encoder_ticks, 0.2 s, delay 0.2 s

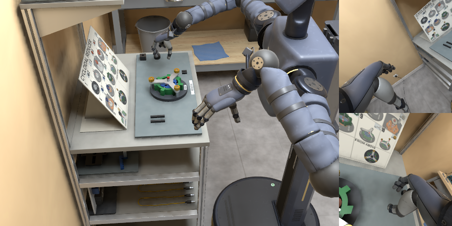R joints 66 84 -74 116 51 -67 67, 493 -442 100, -1 0 -100, 89 -45 0, 44, tips 15 18 125, 24 77 125, 6 76 126, -10 40 66, -21 40 60. L joints 111 85 -62 139 98 -99 54, 340 301 335, 0 0 -100, -100 0 0, 96, tips 15 12 123, 21 -106 124, 4 -106 125, -13 -107 122, -28 -104 102. Torso joints 697. Base. Camera 481 1111 1053, -1 -76 -65, -100 3 -2
2800,3005,1205,3362,2624,1288,2813,44,15,18,125,24,77,125,6,76,126,-10,40,66,-21,40,60,3313,3015,1340,3628,3165,923,2664,96,15,12,123,21,-106,124,4,-106,125,-13,-107,122,-28,-104,102,697,0,0,2048

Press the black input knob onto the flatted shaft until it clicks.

2775,3013,1214,3173,2695,1414,2655,44,15,17,125,24,76,126,6,76,125,-10,40,66,-21,40,60,3313,3015,1339,3627,3165,923,2664,96,15,12,123,21,-106,124,4,-106,125,-13,-107,122,-28,-104,102,697,0,0,2048
